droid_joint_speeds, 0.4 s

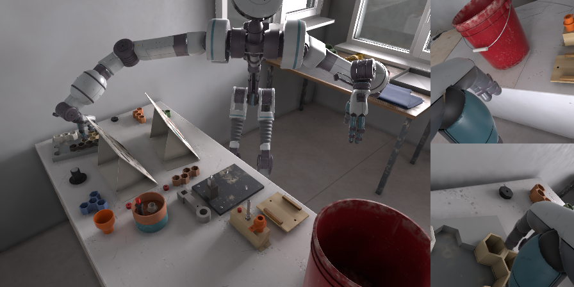R joints 54 85 -59 58 94 -97 163, 316 -915 54, 1 2 -100, -97 25 -1, 42, tips 22 16 153, 22 101 155, 9 55 78. L joints 9 61 36 139 62 -88 28, 490 436 317, 0 0 -100, -100 0 0, 119, tips 21 14 152, 30 -130 154, 6 -130 154. Torso joints 435. Base. Camera 1628 53 1028, -80 -14 -59, -16 99 -2

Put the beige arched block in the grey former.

[0.00, -0.03, 0.00, -0.04, -0.01, 0.01, -0.02, 0.77, -0.005, -0.051, 0.010, -0.008, 0.049, 0.010, 0.000, 0.000, 0.000, 0.01, 0.01, -0.01, 0.00, 0.00, 0.00, 0.01, 0.00, 0.000, 0.000, 0.000, 0.000, 0.000, 0.000, 0.000, 0.000, 0.000, 0.000, 0.000, 0.000, 0.000]
